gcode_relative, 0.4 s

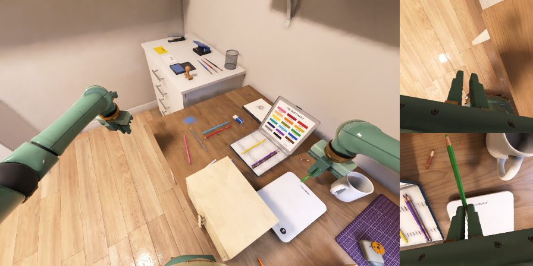R 404 -405 95, 1 -1 -100, -86 -51 -1, 6. L 592 316 102, 20 -3 -98, -13 -99 0, 12. Base. Head 0 50. Camera 140 0 626, 64 0 -77, 0 -100 0

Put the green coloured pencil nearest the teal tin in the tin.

T1 G91 G1 X39.9 Y92.3 Z0.5 A0.1 B0.1 C0.3 S0.0
